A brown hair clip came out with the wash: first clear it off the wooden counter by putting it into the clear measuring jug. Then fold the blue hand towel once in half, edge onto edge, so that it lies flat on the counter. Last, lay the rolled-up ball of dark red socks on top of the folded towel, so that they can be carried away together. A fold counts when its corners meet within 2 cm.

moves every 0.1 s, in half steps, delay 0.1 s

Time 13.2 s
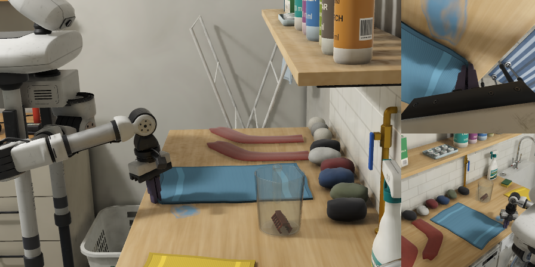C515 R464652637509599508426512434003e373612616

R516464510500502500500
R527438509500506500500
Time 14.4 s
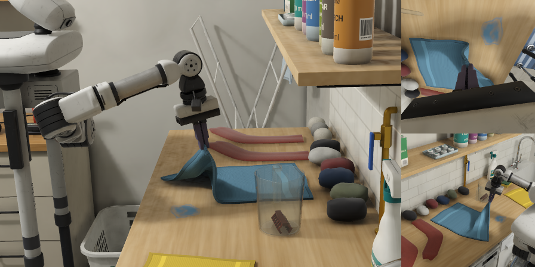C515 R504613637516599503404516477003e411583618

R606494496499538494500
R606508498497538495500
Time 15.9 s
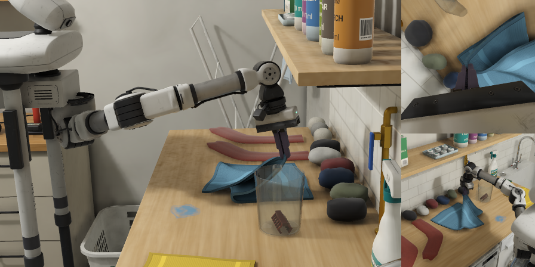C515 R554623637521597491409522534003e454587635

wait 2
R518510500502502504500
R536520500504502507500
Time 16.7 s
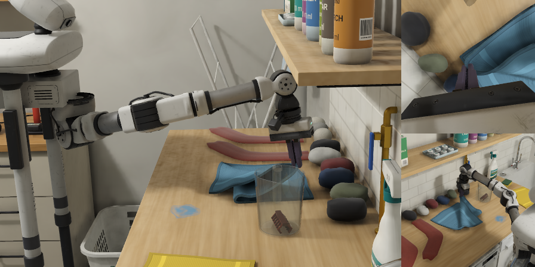C515 R563633635515599494408516535003e466593645

R519568484502500504500
R517562485
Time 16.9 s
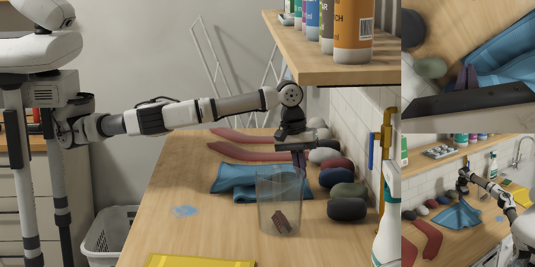C515 R565639634513599494407515535003e468595646

R515550490
R512536492500500500526
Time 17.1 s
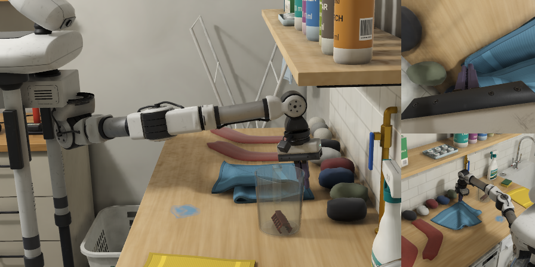C515 R567645633513599495407514535003e470599647

R506514495
R501498497
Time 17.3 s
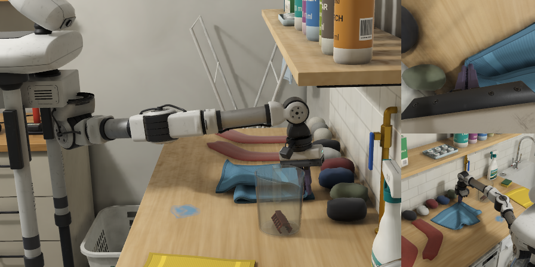C515 R568649632513599495407514535003e471601648

R500494500
R500496500
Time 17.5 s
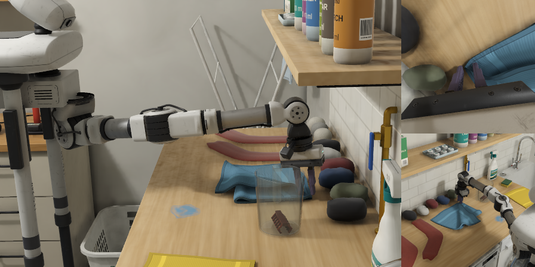C515 R568648632513599495407514535028e472601649

hold
hold
hold
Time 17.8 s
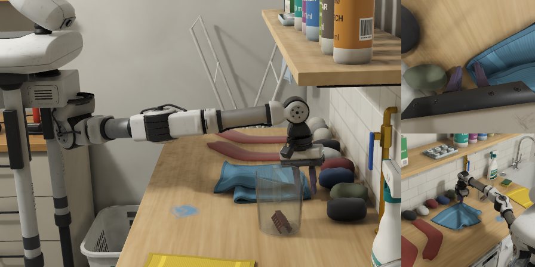C515 R568648632513599495407514535029e472601649

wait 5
R500476500
R496450502500498500509
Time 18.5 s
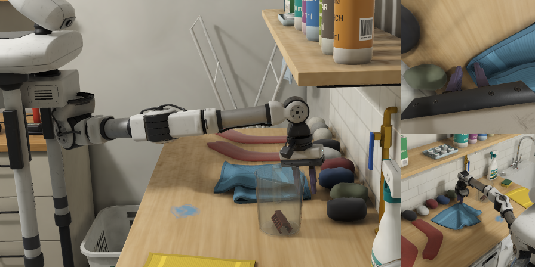C515 R568648632513599495407514535029e472601649

R479432508500490500500
R458434514501480502500
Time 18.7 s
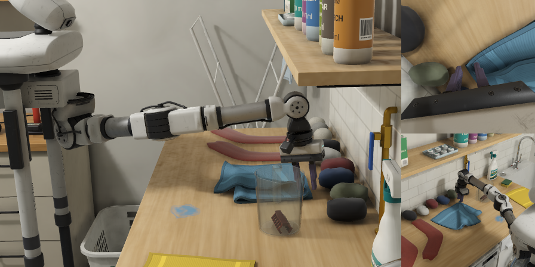C515 R567641632513599495407514534029e470597648

R435454517501470502500
R422482523501464502500
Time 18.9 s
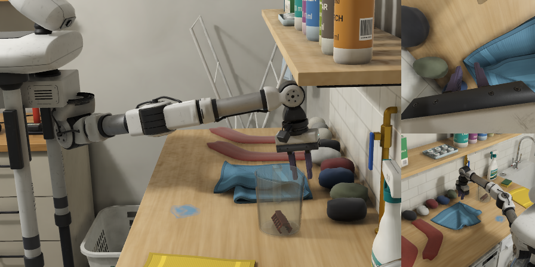C515 R563636633513599496405514528034e468595646

R416498524501460502500
R415504527501460502500
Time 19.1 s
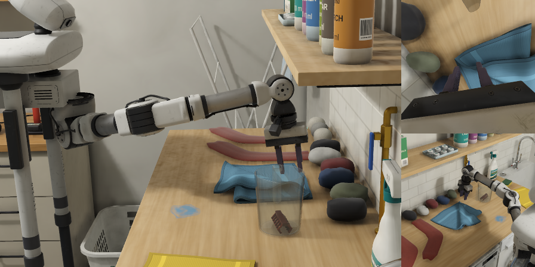C515 R553633636513599498402513512038e455592634

R412506526501460502500
R415508527501460502500
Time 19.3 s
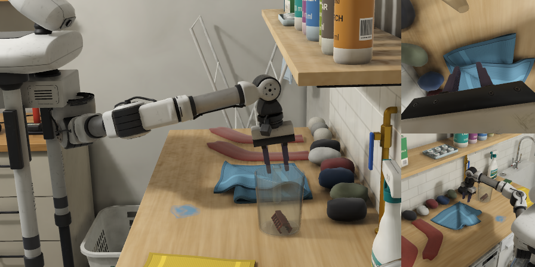C515 R544634639513599499401513498038e447592628

R415512527501460502500
R414516525502460504500
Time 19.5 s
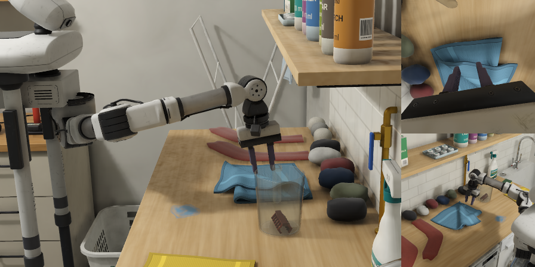C515 R535634642513599501402513483038e439593624

R414516525502460504500
R414518525502460504500
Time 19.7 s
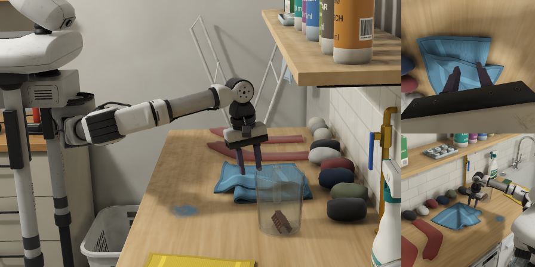C515 R528636644512599502405512473038e436594622

R419520525501462502500
R424522522501464502500
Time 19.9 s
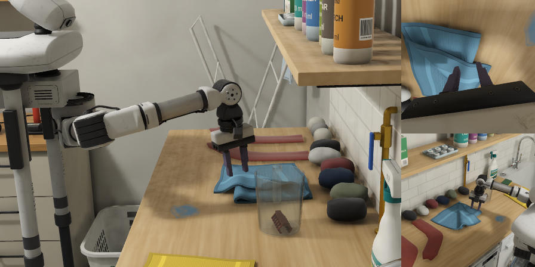C515 R517638648510599504411511456038e425596617

R440518519501472502500
R458512514501480502500
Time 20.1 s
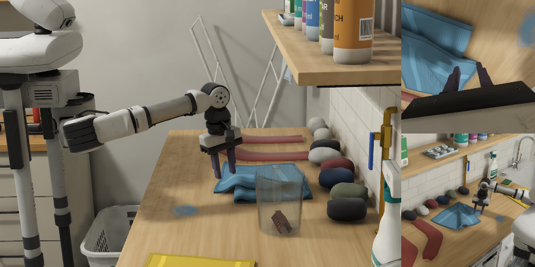C515 R510640650509599505417511445038e420598615

R479506508501490502500
hold
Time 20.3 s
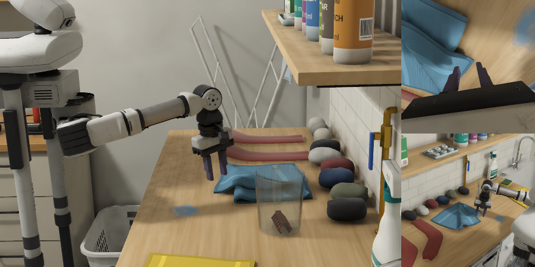C515 R506641651509599506420511441038e419598615

R500500500
hold
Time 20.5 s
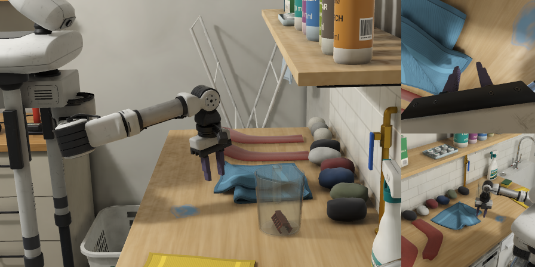C515 R506641651508599506421510440038e419598615

R500504500
R500518500
R501532502500498500500
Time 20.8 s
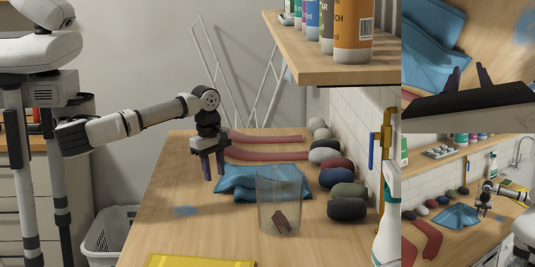C515 R506641651508599506421510440038e419599615

R501540502
R501542502
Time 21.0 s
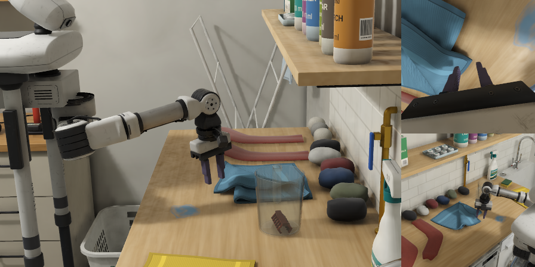C515 R506646652508599506421510439038e419601614

R500536500
R503526501500500500482
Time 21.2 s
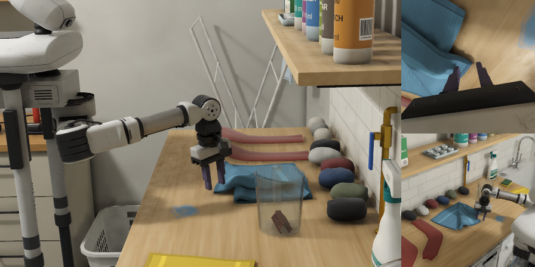C515 R506649652508599506421510439038e419602614

R506516504
R511510508500500500462
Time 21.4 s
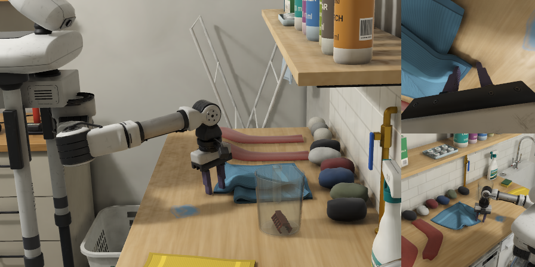C515 R506652652508599506421510439038e419604614

R515510513
R519510515
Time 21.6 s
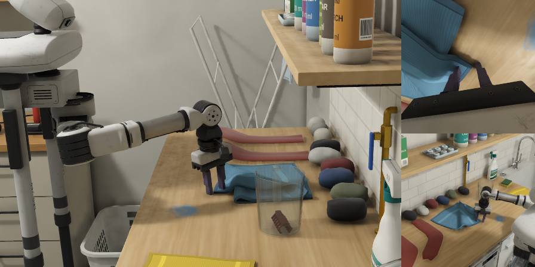C515 R506652652508600506421510439028e420604614

R509508509
R501510502
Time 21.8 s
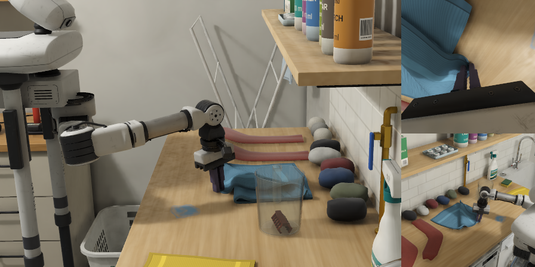C515 R509652654509599506421511439003e422604615

hold
hold
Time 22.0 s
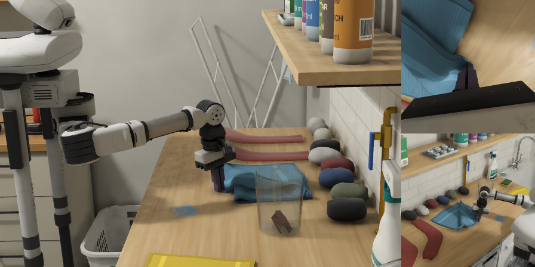C515 R509652654509599506421511439003e422604615

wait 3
R508488507
R516462514
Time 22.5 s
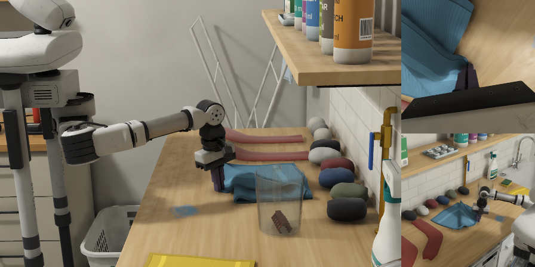C515 R509652654509599506421511439003e423603615

R524434521501498502500
R530412525498498501500
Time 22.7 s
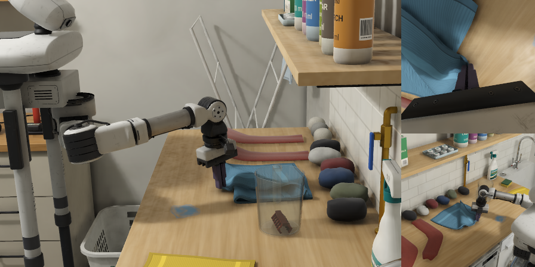C515 R511649655508599506421510439003e424602616

R542408535498496501500
R552414546497496504500
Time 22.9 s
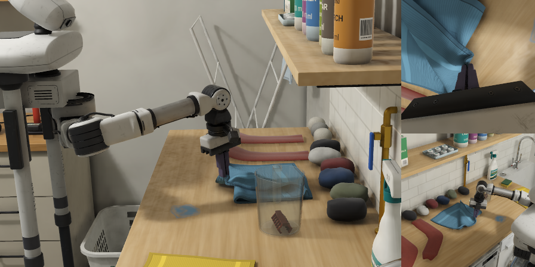C515 R514640658508600506422510439003e428597618

R564426555497494504500
R572440563497494504500
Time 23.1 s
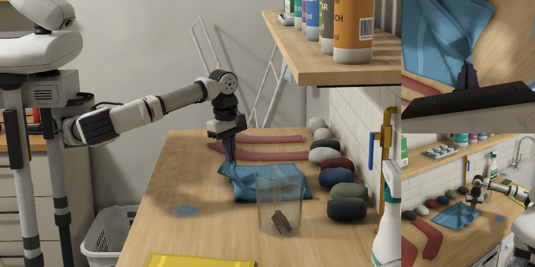C515 R519630662506600506422508437003e436592622

R580464565496494504500
R585488567495494503500
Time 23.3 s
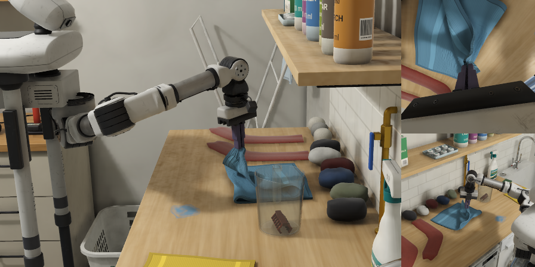C515 R527623669505600505424507436003e445587629

R588514568496494502500
R586532564496494502500
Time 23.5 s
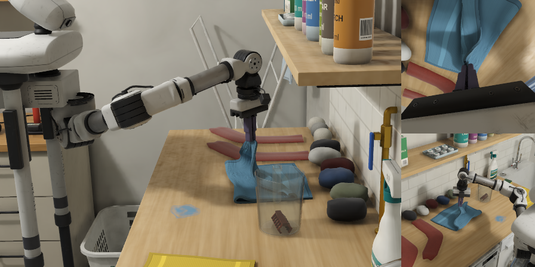C515 R538622677503600503426504433003e460586641

R582544557496494502500
R576548549496494502500
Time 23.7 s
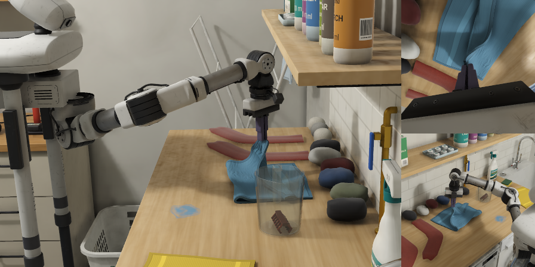C515 R547625684501600502427502432003e468588649

R559542537496496502500
R539532525
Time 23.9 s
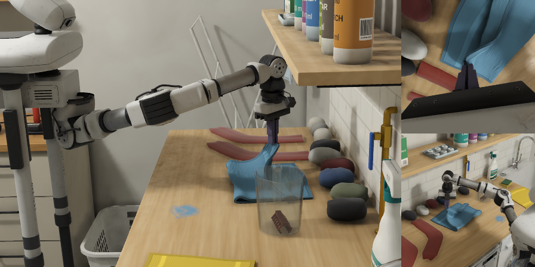C515 R553629688500600501428501431003e472590654

R519518511
R506508504
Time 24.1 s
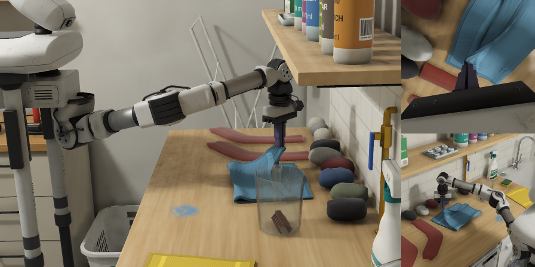C515 R558633691500600500428500430003e476592659

hold
hold
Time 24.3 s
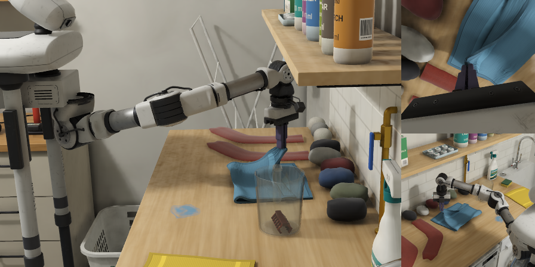C515 R559633692500600500428500430003e476592659

hold
hold
R511506508
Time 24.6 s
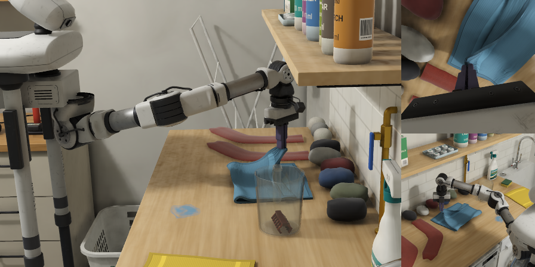C515 R559633691500600500428500430003e476592659

R521516521
R529528530
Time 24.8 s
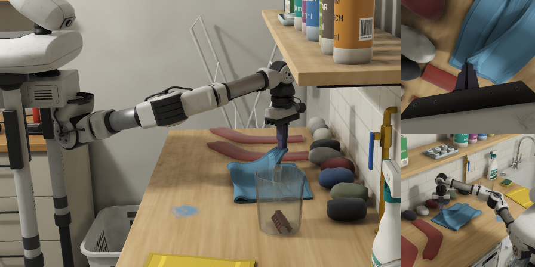C515 R560634693500600501428500430003e477592660

R527536531
R519546529
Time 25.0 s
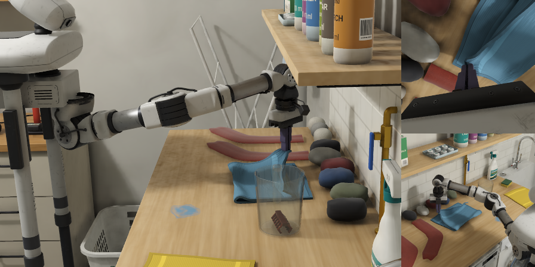C515 R563637696500600501428500430003e479594664

R511550526
R505544520
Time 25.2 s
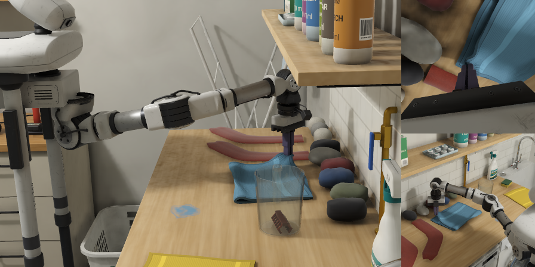C515 R565642699500600500428500430003e481596667

R504530512500500500525
R503510505
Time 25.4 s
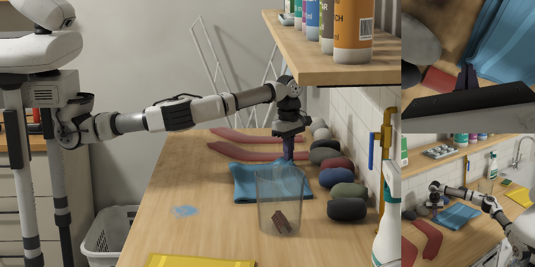C515 R565647701500600500428500430003e482599668

R501496502
hold
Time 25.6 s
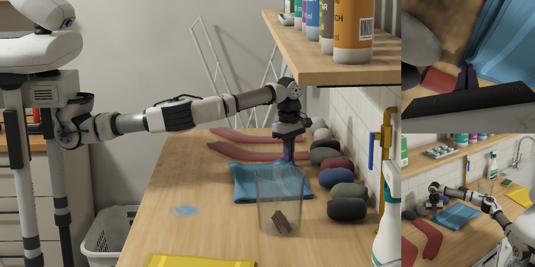C515 R566647701500600500428500430003e482599669

hold
hold
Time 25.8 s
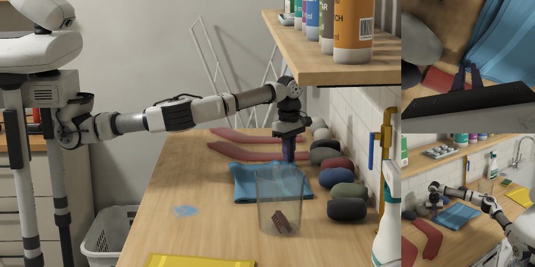C515 R566647701500600500428500430028e482599669

hold
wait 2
R492478502
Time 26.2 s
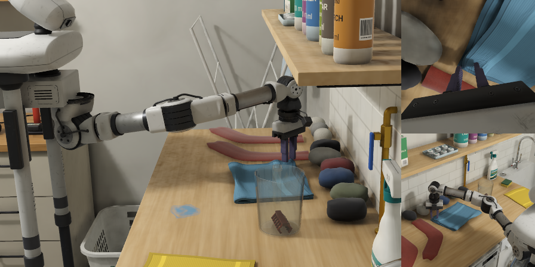C515 R566647701500600500428500430028e482599669

R486452498499498498540
R492430488497492495540
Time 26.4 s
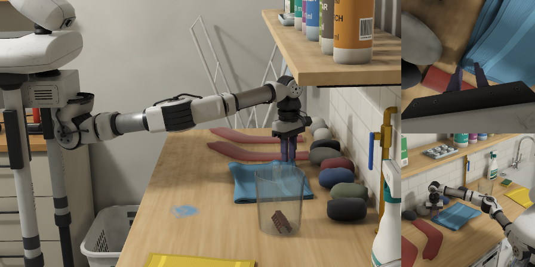C515 R565645701500600500428500430028e482598668

R506426477496484491540
R527444469493476486540
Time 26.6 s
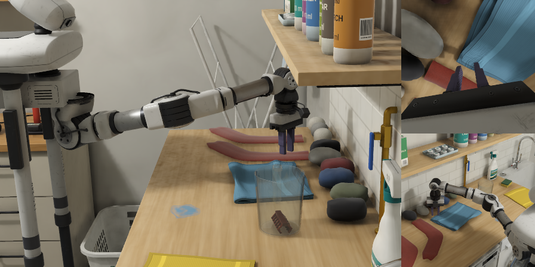C515 R564638700502600499430501429028e481595667

R544468462490472480540
R552486461489470479539
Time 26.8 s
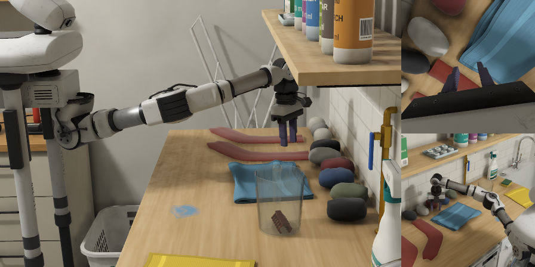C515 R567631696509600497439503421056e480591667

R554494460489470479500
R553500458489470479500
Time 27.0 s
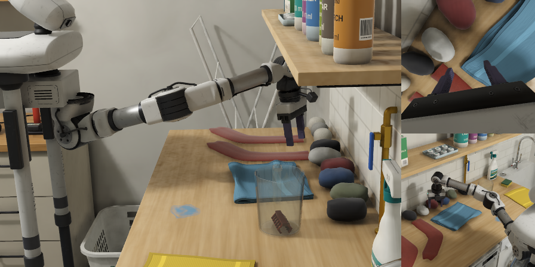C515 R573629692517598494448504415085e480591667

R549506460492470479500
R546512459492470479500
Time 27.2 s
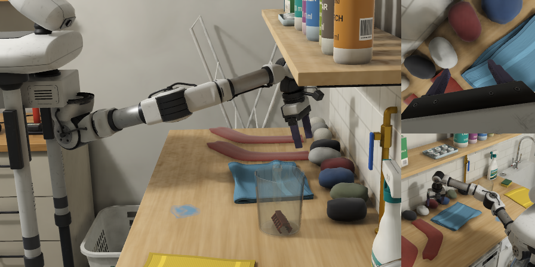C515 R578630687525597493458504409088e479592666

R545514460489470479500
R542516463489470479500
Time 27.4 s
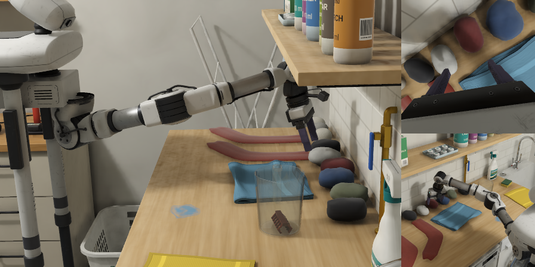C515 R583631683532594493469504405088e479593663

R538518465492472479500
R529514474495478485500
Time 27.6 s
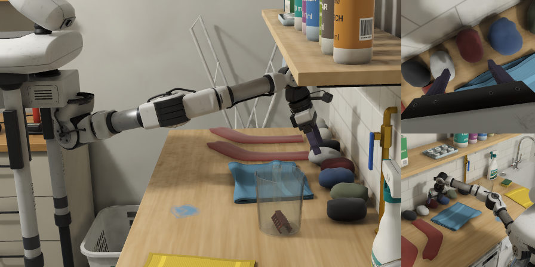C515 R587632680538592493477502403088e478594662

R520510481496486491500
R510506493497494495500
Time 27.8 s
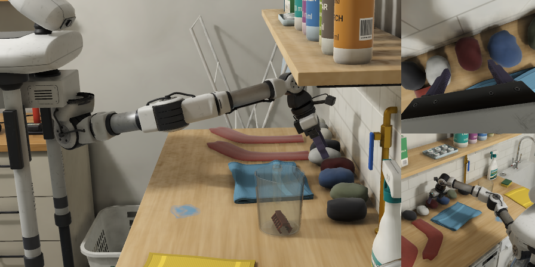C515 R590634677544590494486501401088e478596659

hold
R500500500
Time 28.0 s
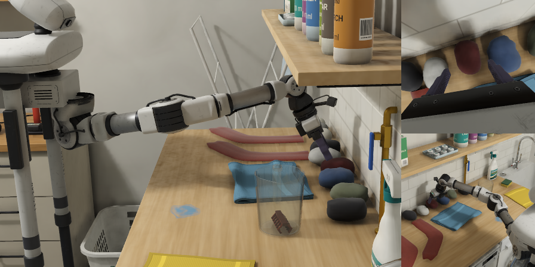C515 R591635676546589495489500401088e477597659

hold
R502502499
R513518498
